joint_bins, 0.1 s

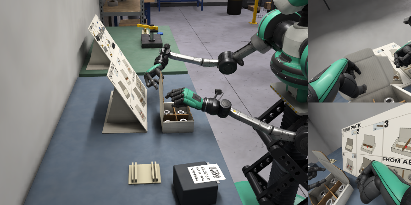R joints 42 23 -5 65 79 -76 -1, 604 -183 104, -20 79 -58, 97 25 0, 0, tips 21 44 80, 18 47 124, 6 44 74, -10 40 66, -22 39 60. L joints 8 9 -31 106 -60 -17 81, 554 -10 118, 78 -40 -47, -53 -4 -85, 21, tips 15 -22 124, 15 -72 126, 6 -43 74, -10 -40 66, -21 -39 60. Torso joints 287. Base. Camera 712 1135 717, -6 -88 -47, -100 8 -1

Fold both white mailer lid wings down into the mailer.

128 128 128 128 128 128 128 0 128 128 128 128 128 128 128 128 128 128 128 128 128 128 128 128 128 128 128 128 128 128 56 128 128 128 128 127 128 128 128 128 128 128 128 128 128 128 128 128 128 128
